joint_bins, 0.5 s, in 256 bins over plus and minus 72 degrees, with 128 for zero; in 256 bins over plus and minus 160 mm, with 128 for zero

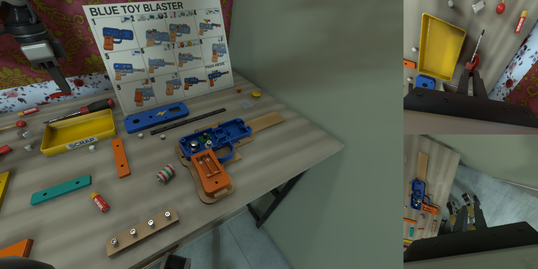R joints -5 136 37 102 -38 101 -129, 322 -269 287, 0 0 -100, -26 -97 0, 15. L joints 126 67 -122 76 -78 95 -37, 449 481 99, 0 0 -100, 68 74 0, 11. Torso joints 255. Base. Head 12 45. Camera 119 17 331, 69 15 -71, 21 -98 0

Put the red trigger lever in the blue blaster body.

128 128 128 128 128 128 128 36 139 141 133 170 128 136 192 18 128 128 128 128 128 128
